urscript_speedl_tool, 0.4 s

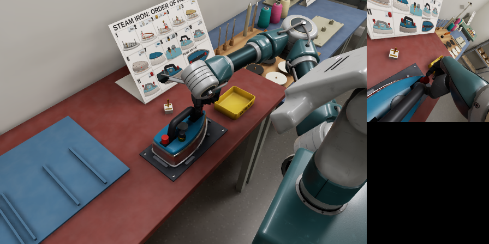R 54 603 631, 0 100 0, 28 0 96, 16, tips 14 25 124, 15 69 125, 6 44 74, -10 40 66, -22 39 59. Base. Camera 707, 0 72 69, 100 0 0

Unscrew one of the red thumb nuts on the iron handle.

speedl(in_tool([-0.001, 0.000, -0.003, 0.00, 0.01, -0.72]), a=5)
rq_move(213)
set_thumb([0.000, 0.000, 0.000])
set_index([0.000, 0.000, 0.000])
set_middle([0.000, 0.000, 0.000])
set_ring([0.000, 0.000, 0.000])
set_little([0.000, 0.000, 0.000])
set_base([0.000, 0.000, 0.000])
